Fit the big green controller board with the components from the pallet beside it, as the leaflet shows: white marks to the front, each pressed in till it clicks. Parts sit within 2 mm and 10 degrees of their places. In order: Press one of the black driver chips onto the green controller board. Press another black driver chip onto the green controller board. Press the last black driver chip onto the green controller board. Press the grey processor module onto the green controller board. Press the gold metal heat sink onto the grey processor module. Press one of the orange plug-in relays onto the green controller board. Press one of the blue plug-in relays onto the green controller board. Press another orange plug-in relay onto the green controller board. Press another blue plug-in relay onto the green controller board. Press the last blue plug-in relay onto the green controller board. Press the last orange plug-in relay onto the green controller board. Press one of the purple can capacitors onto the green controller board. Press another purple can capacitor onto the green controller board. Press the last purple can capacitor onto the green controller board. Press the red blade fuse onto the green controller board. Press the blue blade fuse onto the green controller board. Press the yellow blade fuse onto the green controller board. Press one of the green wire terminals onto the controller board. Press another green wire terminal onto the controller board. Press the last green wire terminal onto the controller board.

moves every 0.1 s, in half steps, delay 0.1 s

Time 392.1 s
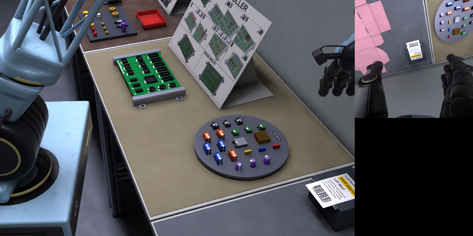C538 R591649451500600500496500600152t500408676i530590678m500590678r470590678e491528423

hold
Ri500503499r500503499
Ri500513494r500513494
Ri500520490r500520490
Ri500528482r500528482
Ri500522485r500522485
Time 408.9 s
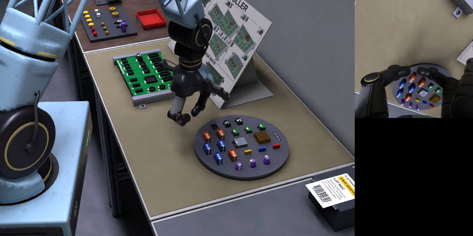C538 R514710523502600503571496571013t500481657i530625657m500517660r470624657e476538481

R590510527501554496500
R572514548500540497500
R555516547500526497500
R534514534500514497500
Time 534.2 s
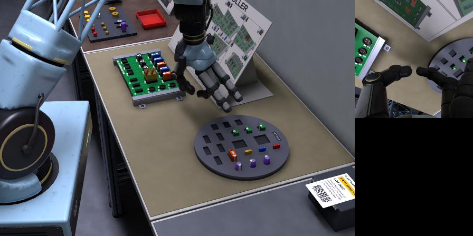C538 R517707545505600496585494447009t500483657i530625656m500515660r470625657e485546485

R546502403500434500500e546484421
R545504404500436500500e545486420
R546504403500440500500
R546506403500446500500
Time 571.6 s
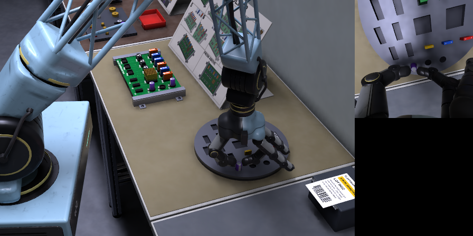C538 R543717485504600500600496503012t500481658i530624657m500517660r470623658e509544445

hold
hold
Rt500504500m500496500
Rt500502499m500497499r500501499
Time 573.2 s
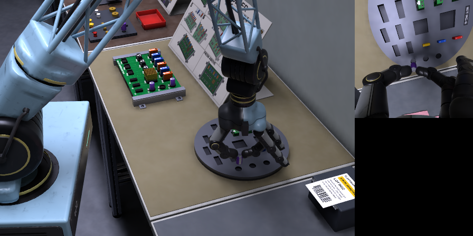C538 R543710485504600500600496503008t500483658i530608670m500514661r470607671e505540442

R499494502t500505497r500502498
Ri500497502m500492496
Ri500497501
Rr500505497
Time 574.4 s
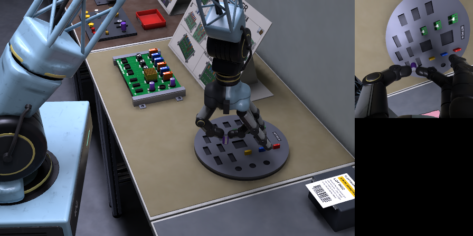C538 R533706502503600499599497484008t500483658i530595677m500514660r470608670e498537450

R446498591500554500500e461504577
R445498590500558500500
R446496591502560501500
R446498591502562501500
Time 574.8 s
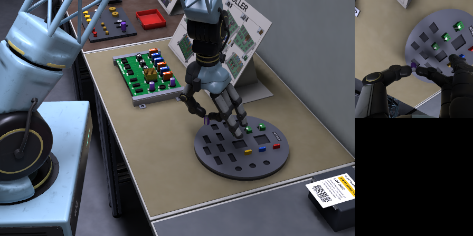C538 R522705522502600498584497445008t500483658i530595677m500514660r470608670e490538467

R448500589503562500500
R446502591501560498500
R446502591500560500500
R446502591502556501500e457520560
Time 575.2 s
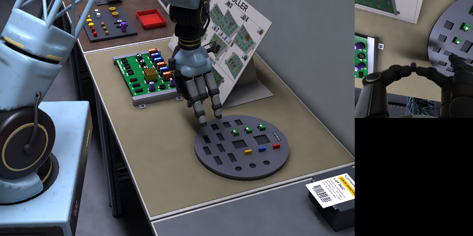C538 R510705541501600497550497413008t500483658i530595677m500514660r470608670e479541482

R445504590503550500500e458522556
R446504585501542498500e456522555
R449506582501534498500
R456508573500522500500
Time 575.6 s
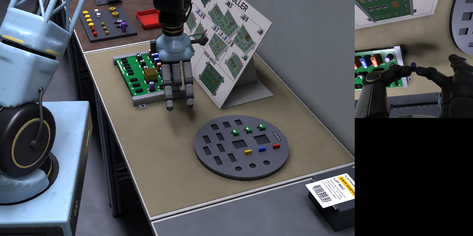C538 R498706561500600498516498401008t500483658i530595677m500514660r470608670e470545495

R464510561
R472514545503502500500
R484514528503500500500
R494514513
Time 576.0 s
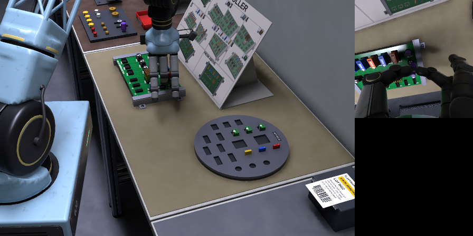C538 R491709573500600498508498400008t500483658i530595677m500514660r470608670e464551504

R498510506
R499506502
hold
hold
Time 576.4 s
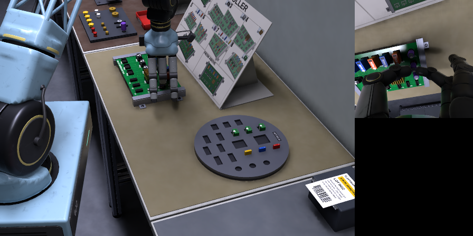C538 R490711574500600498509498400008t500483658i530595677m500514660r470608670e464553506

hold
R501502498499496502500
R501504498497492503500
R503506500
R500508500
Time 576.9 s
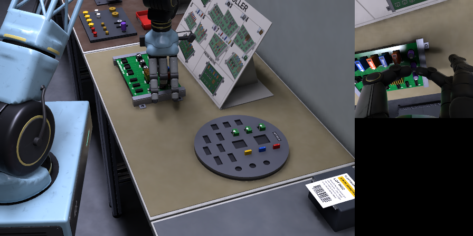C538 R491711574499600497512497401008t500483658i530595677m500514660r470608670e465553506

hold
hold
hold
hold
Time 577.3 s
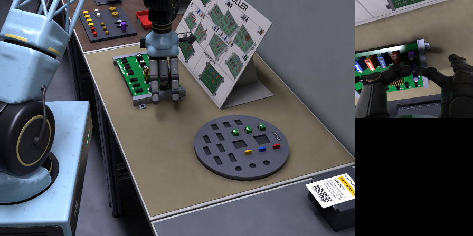C538 R491712574499600497512497401008t500483658i530595677m500514660r470608670e465554507

R501504498504500501500
R501506498507500501500
R501508498507500501500
R500508500506500500500
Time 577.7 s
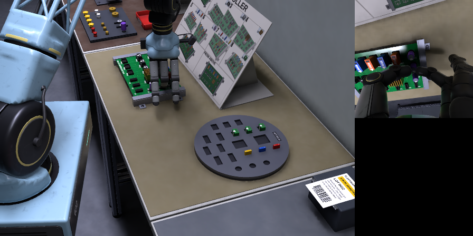C538 R491713574498600500512501401008t500483658i530595677m500514660r470608670e467554506

R500508500
Rt500506497m500491496
Rm500490496
Rm500489495
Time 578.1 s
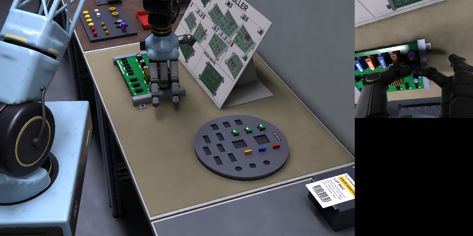C538 R491713574499600502512502401008t500483658i530595677m500515660r470608670e467553505

Rt500505498m500492497
R501504498t500502499m500497499
R501502498t500499500m500501500
R501500498
R501498498t500498500
R501494498m500502500
R500488500i500507497r500504497
R500480500i500517491r500508494
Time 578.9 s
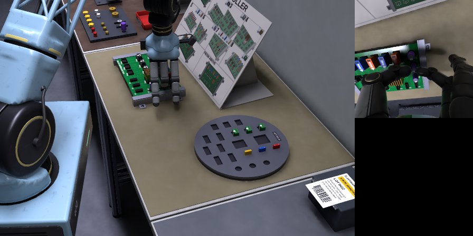C538 R491713574499600502512502401011t500481658i530595677m500516660r470608670e467553505

R500474500i500521487r500506495
R500472500i500519487r500513490
R500474500i500512491
Ri500509492r500509493
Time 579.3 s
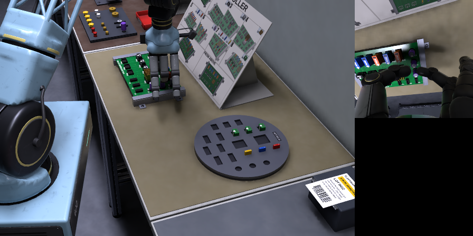C538 R491707574499600502512502401012t500481658i530617664m500517660r470614666e466550503

R501494498i500506495r500505496
Rr500504496
Rr500504496
R501500498t500502500m500499500
R516496485t500501500
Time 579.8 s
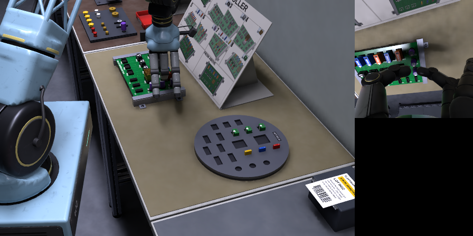C538 R491706574499600502512502401012t500481658i530625657m500517660r470621661e465549502

R534492469i500499501r500503497
R557490451500498500500t500501500i500500499r500504496e538488467
R570494439t500500501
R580498431497496500500t500500499i500499500r500504496
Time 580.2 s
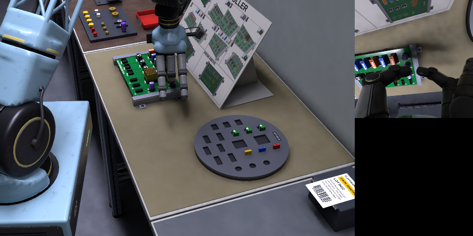C538 R498705568499600502513502401010t500482658i530624658m500516660r470620662e469547498

R581498430497494500500t500500499i500499502m500499500r500504497
R582498428497494500500t500503500i500501500m500497501r500505495
R585500428498494499500t500501500i500501500m500499500r500505496
R584500429498492499500i500498501r500502498
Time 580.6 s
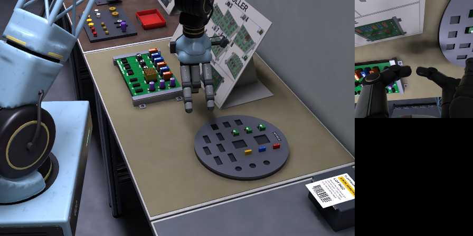C538 R515704553499600501517501401009t500483657i530624658m500515660r470621660e479545489

R582502431496492499500t500502500i500500499m500498500r500502498
R581502432496492499500t500499500i500499500m500499500r500499500
R580502431498492499500t500499500i500500501r500498501e544504461
R581502430498494499500t500499500i500502499r500501499e545506459
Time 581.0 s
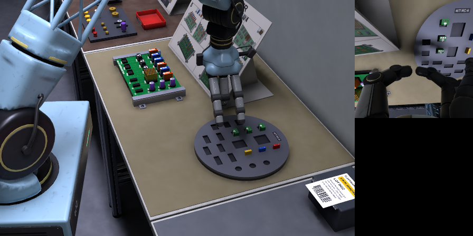C538 R533705537499600499523499403006t500484658i530623658m500513660r470624658e488545481

R584502429497494497500t500501500i500500501m500499500r500500501e542508462
R581506432497494497500t500501500i500498502r500499501
R580508431498494499500i500498502r500497503
R578512433498496499500i500501499r500501499
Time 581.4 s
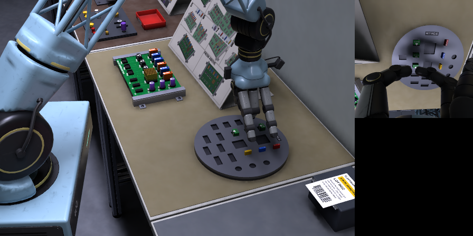C538 R553706521500600497528497404005t500484658i530623659m500513660r470622659e500548471

R573516436498498499500t500501500
R560522448
R546528461i500502498
R526530475
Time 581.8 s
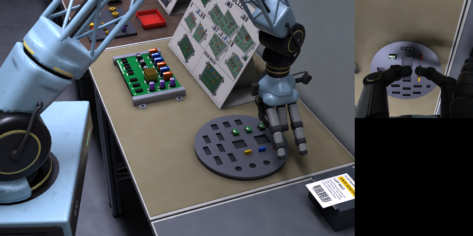C538 R568710508500600496530496405004t500485658i530623659m500512660r470624657e508553466

R513524488
R504516495i500503497
R501510498
hold
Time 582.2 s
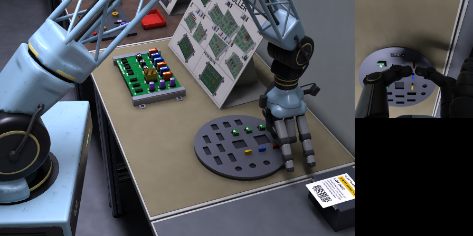C538 R570714505501600496530496405004t500485658i530622659m500512660r470624657e511555466

R500502500
R500500500
hold
R500500500
R498510499
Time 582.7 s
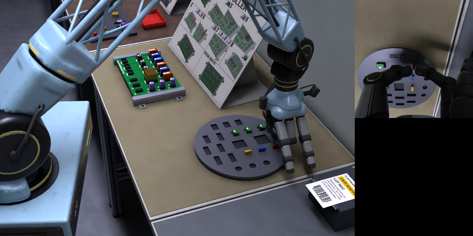C538 R571715505501600496530496405004t500485658i530622659m500512660r470624657e511555466

R497518497
R498518499500502500500
R500512500
hold
